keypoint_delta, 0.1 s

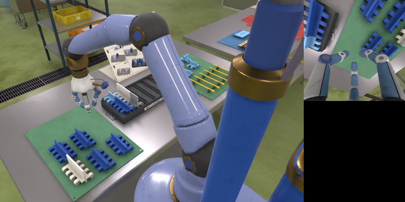R -254 598 721, 2 100 1, -71 2 -70, 30, tips 0 -23 147, 20 11 147, -20 11 147. Base. Camera 725, 0 62 78, 100 0 0

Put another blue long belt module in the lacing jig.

R472500460501500501495499494t500500500i501501500m499501500 B500500500
